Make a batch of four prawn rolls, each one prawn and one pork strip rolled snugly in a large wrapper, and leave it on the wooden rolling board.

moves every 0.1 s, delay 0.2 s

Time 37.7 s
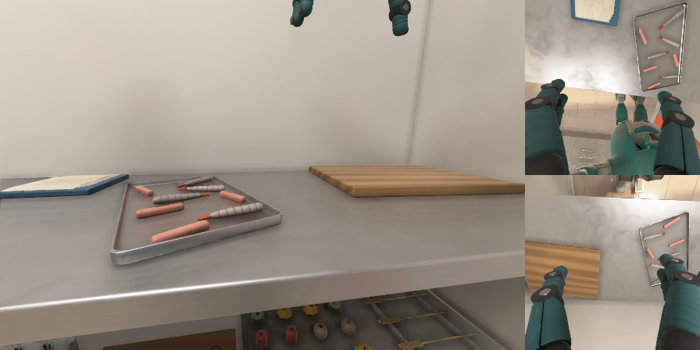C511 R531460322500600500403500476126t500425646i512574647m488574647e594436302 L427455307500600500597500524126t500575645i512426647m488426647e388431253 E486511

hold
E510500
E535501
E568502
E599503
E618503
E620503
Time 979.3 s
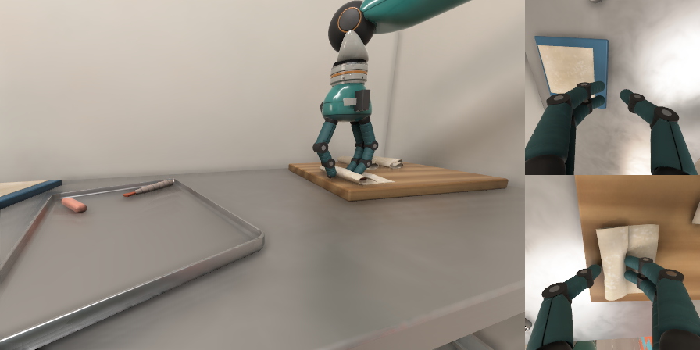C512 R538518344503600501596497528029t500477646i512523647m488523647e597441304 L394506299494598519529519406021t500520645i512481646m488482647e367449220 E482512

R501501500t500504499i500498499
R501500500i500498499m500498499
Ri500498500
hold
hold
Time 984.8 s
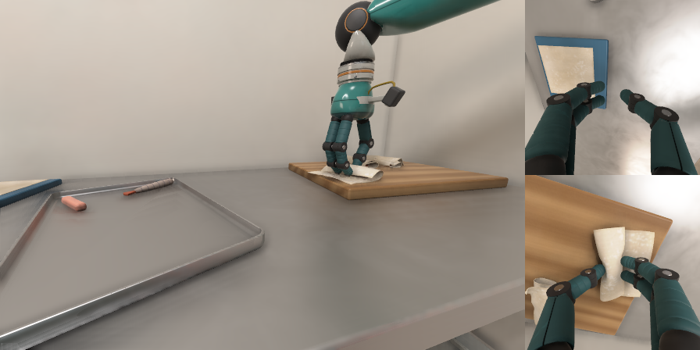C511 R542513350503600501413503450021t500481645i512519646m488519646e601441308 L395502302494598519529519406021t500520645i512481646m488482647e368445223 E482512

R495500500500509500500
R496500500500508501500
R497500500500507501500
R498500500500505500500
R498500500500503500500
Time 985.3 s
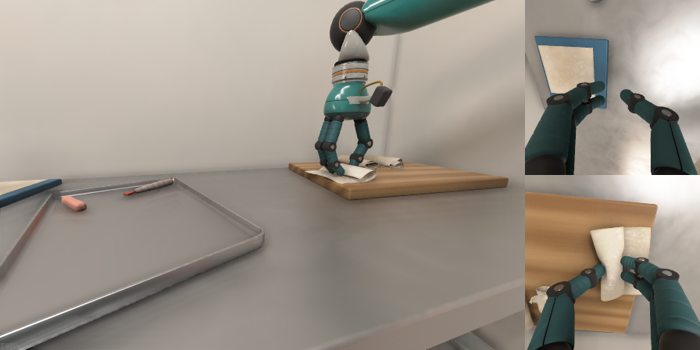C511 R539513350503600501406503467021t500481645i512519646m488519646e599441309 L395502302494598519529519406021t500520645i512481646m488482647e368445223 E482512

hold
hold
hold
R499500500500501500500
R498500500500502500500
R497500500500503500500
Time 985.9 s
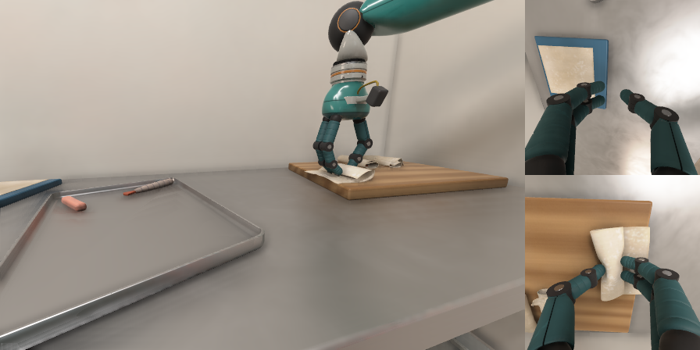C511 R539513350503600501405503470021t500481645i512519646m488519646e599441309 L395502302494598519529519406021t500520645i512481646m488482647e368445223 E482512

R497500500501504500500
R497500500501504500500
R497500500500503500500
R498500500500502500500
R500501500
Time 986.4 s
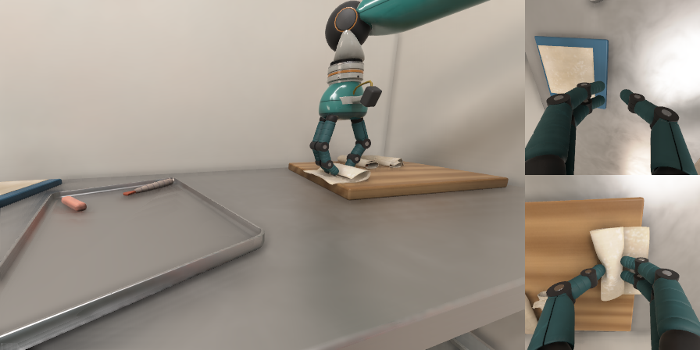C511 R537513350503600501403503476021t500481645i512519646m488519646e598441310 L395502302494598519529519406021t500520645i512481646m488482647e368445223 E482512

hold
hold
hold
Rt500501500i500501500m500500501
Rt500496500i500504500m500504500
Rt500491500i500507500m500507500
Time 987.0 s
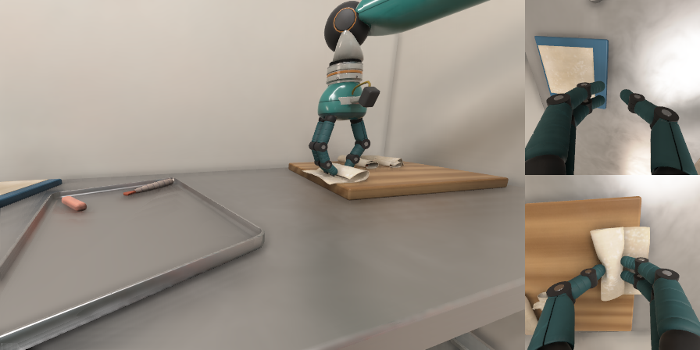C511 R537513350503600501403503477021t500481645i512519646m488519646e597441310 L395502302494598519529519406021t500520645i512481646m488482647e368445223 E482512

Rt500490500i500507500m500508500
hold
Ri500503500
hold
hold
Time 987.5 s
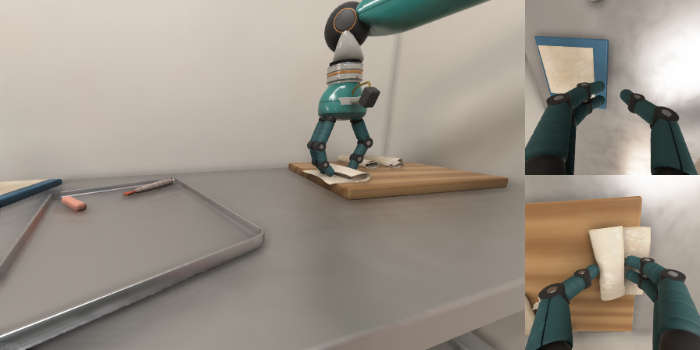C511 R537514350503600501403503477039t500471645i512528646m488527647e597441310 L395502302494598519529519406021t500520645i512481646m488482647e368445223 E482512

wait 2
R500499500
R500498499
R500497499
R500496500
R499495500
R499493500e498494499
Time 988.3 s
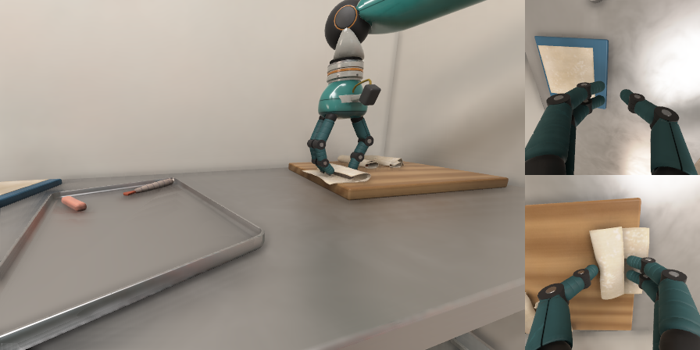C511 R537512349503600501403503477040t500471645i512528646m488528647e598441310 L395502302494598519529519406021t500520645i512481646m488482647e368445223 E482512

R500492500
R500492500
R500494500
R501495500
R501497500
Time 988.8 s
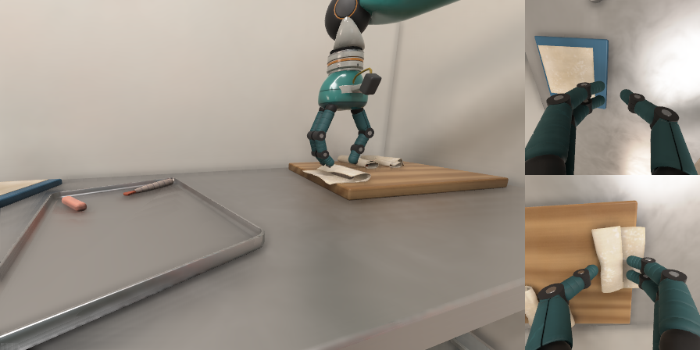C511 R537508349503600501403503477040t500471645i512528646m488528647e597439309 L395502303494598519529519406021t500520645i512481646m488482647e368445223 E482512

R500498500
hold
hold
hold
R497500500500500497500t500508500i500492500m500492500
R493500499501500494500t500502500i500498500m500498500
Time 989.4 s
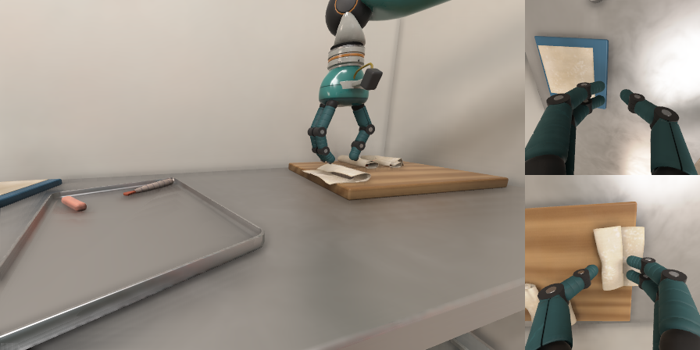C511 R537507349503600501403503477040t500471645i512528646m488528647e598439309 L395502302494598519529519406021t500520645i512481646m488482647e368445223 E482512

R489500499502500491500t500511497i500492498m500491498
R486500499503500488500t500505500i500495500m500495500
R486500498503500487500i500496500
R487501497503500487500t500501502i500498501m500497501
R487502497503500487500t500502500i500498500m500497500
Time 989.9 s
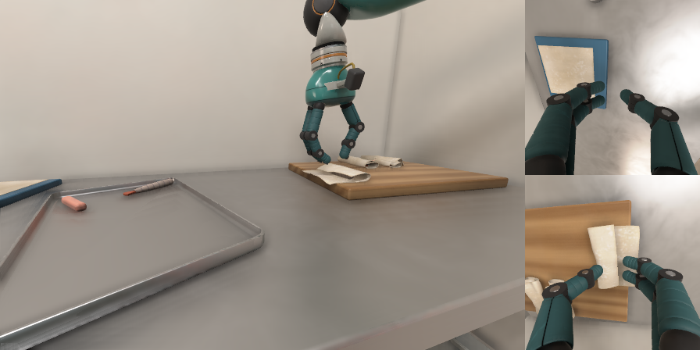C511 R532507349519598505404519478023t500480644i512520646m488520646e585437314 L395502302494598519529519406021t500520645i512481646m488482647e368445223 E482512

R487503498503500487500t500513495i500490497m500489496
R487505498503500488500t500504499i500498500m500497499
R488507498503500488500t500509497i500494498m500493498
R490510498502500490500t500494503i500503502m500505502e471501505
R492511498502500493500
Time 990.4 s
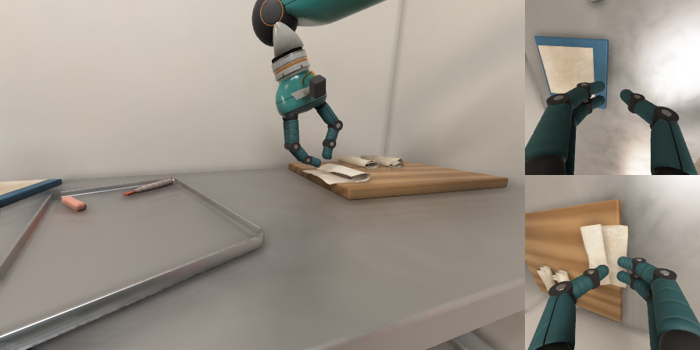C511 R525509348542590510412543480009t500487643i512515645m488513645e568437319 L395502303494598519529519406021t500520645i512481646m488482647e368445223 E482512

R495510499501500495500
R498508500500500497500
R499504500
hold
hold
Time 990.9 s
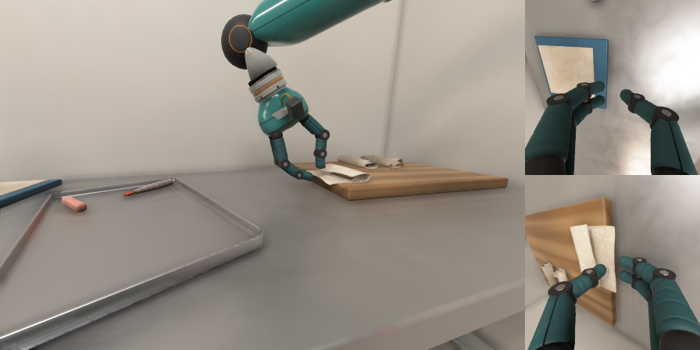C512 R523518343552585511417553481017t500482646i512517647m488517646e560442317 L395506299494598519529519406021t500520645i512481646m488482647e367449220 E482512

hold
R499501500
R499502501
R501503501
R502504501
R503503501
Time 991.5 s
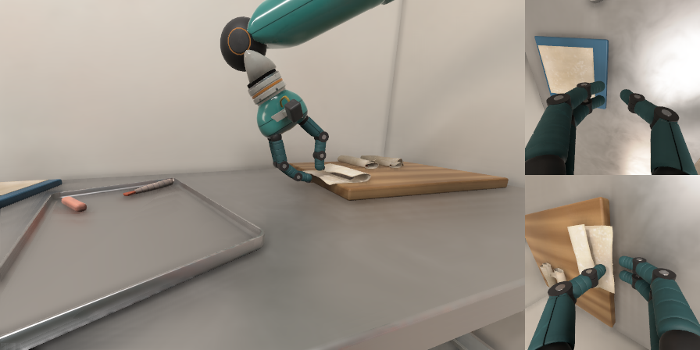C512 R522518343551585511417553481018t500482646i512517647m488517646e560443317 L394506299494598519529519406021t500520645i512481646m488482647e367449220 E482512

R504503501
R504502500
R504501500500501500500
R504500501
R505499502
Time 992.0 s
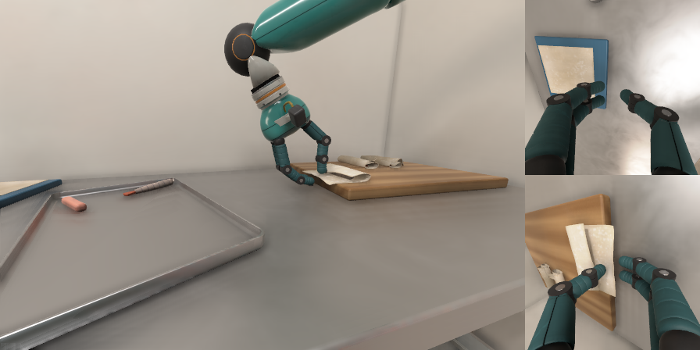C512 R524520344551585511417553481018t500482646i512517647m488517646e561443317 L394506299494598519529519406021t500520645i512481646m488482647e367449220 E482512

R505498502500501500500
R504497501
R502497501500500502500
R501498500500500503500
R501499500
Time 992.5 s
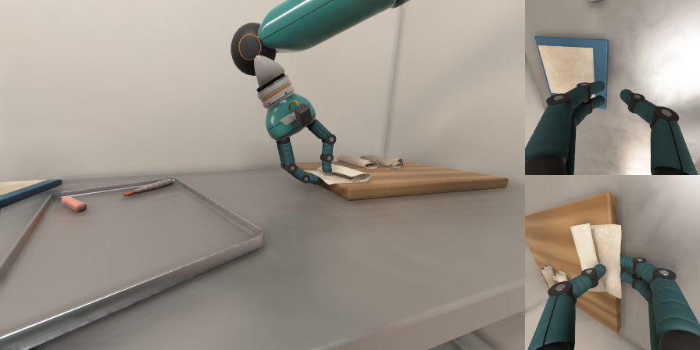C512 R526519344551585511417552482018t500482646i512517647m488517646e564443317 L394506299494598519529519406021t500520645i512481646m488482647e367449220 E482512

hold
hold
Rt500505500i500495500m500495500
hold
R499501500t500505500i500495500
Rt500505500i500494500m500495500
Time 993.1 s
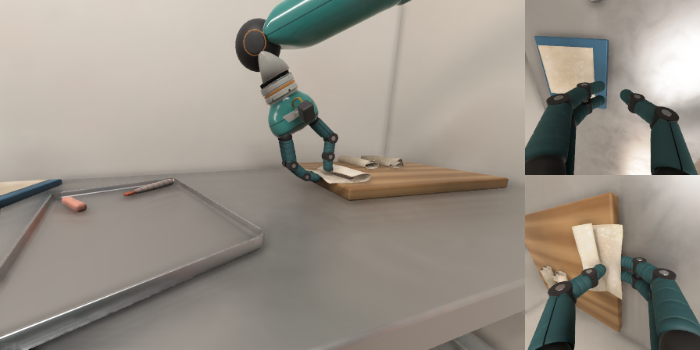C512 R527519345549586511415550482014t500484646i512515647m488515647e565443316 L394506299494598519529519406021t500520645i512481646m488482647e367449220 E482512

Rt500505500i500495500m500495500
Rt500505500i500494500m500495500
Rt500505500i500494500m500495500
Rt500505500i500494500m500495500
Rt500506500i500499500m500495500
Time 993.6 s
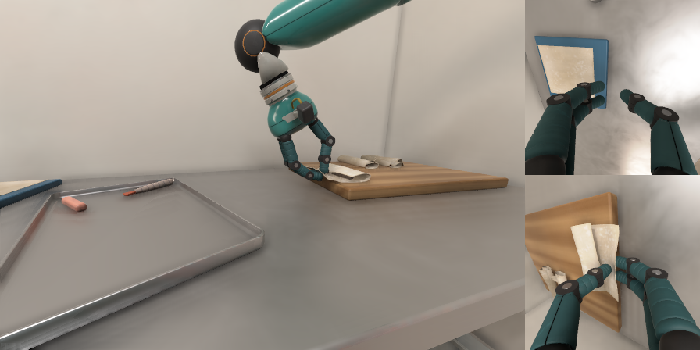C512 R526519345549586511415550482000t500491646i512508647m488508647e564443316 L395506299494598519529519406021t500520645i512481646m488482647e367449220 E482512

Rt500506499i500500499m500494499
Rt500503499i500497499m500495499
Rt500506497i500493498m500494497
Rt500508496i500491497m500492496
hold
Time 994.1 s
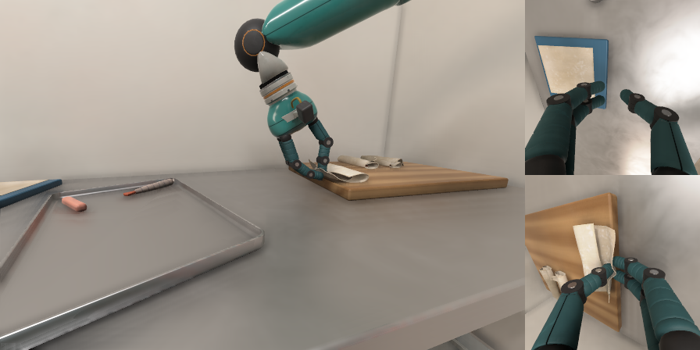C512 R526519345549586511415550482000t500494647i512507647m488507648e564443316 L395506299494598519529519406021t500520645i512481646m488482647e367449220 E482512

Rm500493497
hold
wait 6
R501501500499500501500
R501500500499500502500
R501499500499500504500
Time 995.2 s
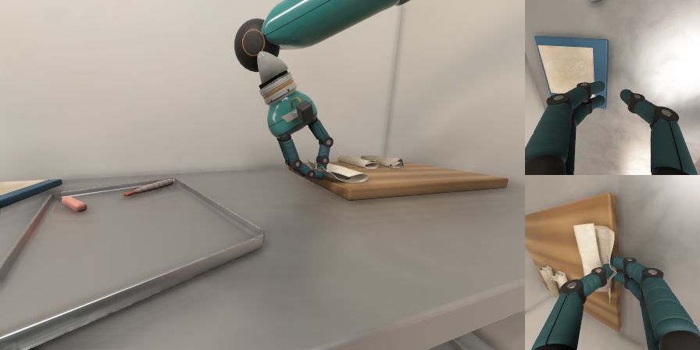C512 R526519344549587510415550482000t500494646i512505647m488507648e565443316 L394506299494598519529519406021t500520645i512481646m488482647e367449220 E482512

R501498500499500507500
R502497500498500509500
R502497501498500510500
R502497501498500510500
R502497500498500510500
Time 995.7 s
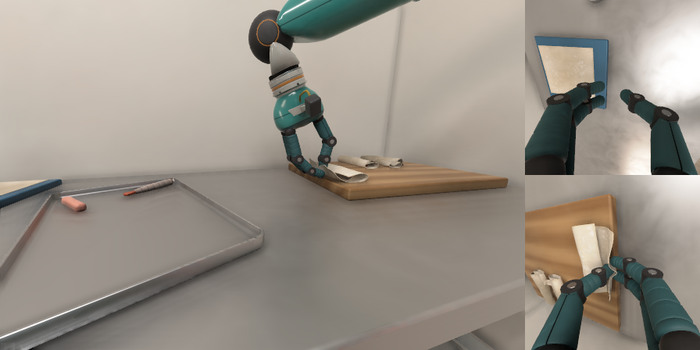C512 R526518344538592508410539481000t500494646i512505647m488507648e570443315 L394506299494598519529519406021t500520645i512481646m488482647e367449220 E482512

R502498500498500510500
R503498501498500509500
R504498501498500508500e516498494
R505499501499500506500
R505500501499500505500
